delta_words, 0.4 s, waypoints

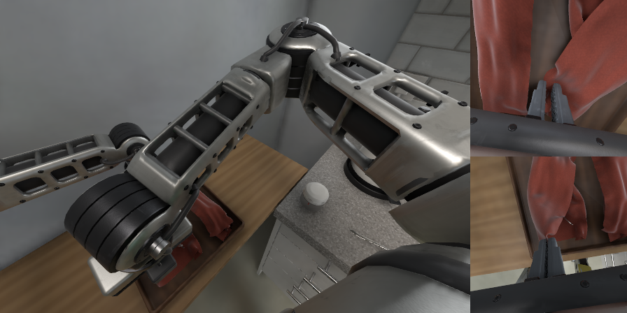R -139 344 95, -22 97 13, 70 7 71, 2. L -210 430 265, -2 100 1, -70 -1 -72, 10. Base. Head -22 45. Camera 449, 0 71 71, 100 0 0

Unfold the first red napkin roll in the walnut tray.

R right 0 close 2 L down 4 tipaway 0 close 2 B500500500 E500500
